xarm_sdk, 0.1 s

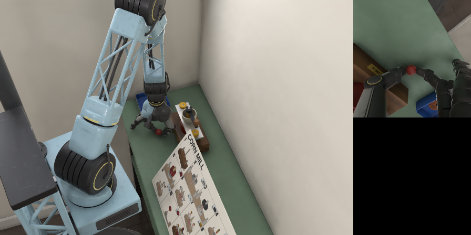R 426 271 27, 1 1 -100, -57 82 0, 21, tips 0 -26 176, 30 105 171, 0 19 177, -30 108 170. Camera -52 -772 1482, 30 56 -77, 88 -48 -1
arm.set_servo_cartesian([426.1, 270.6, 27.5, 180.0, 0.6, -145.0])
arm.set_gripper_position(120)
arm.move_thumb(0.0, -25.9, 175.5)
arm.move_index(30.3, 104.8, 171.5)
arm.move_middle(0.0, 18.8, 177.0)
arm.move_ring(-30.3, 108.4, 170.1)

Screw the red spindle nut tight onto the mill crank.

arm.set_servo_cartesian([426.2, 269.8, 64.3, 179.8, 0.2, -144.5])
arm.set_gripper_position(39)
arm.move_thumb(0.0, -17.4, 173.2)
arm.move_index(30.3, 98.8, 175.1)
arm.move_middle(0.0, 8.0, 173.0)
arm.move_ring(-30.3, 109.1, 169.4)
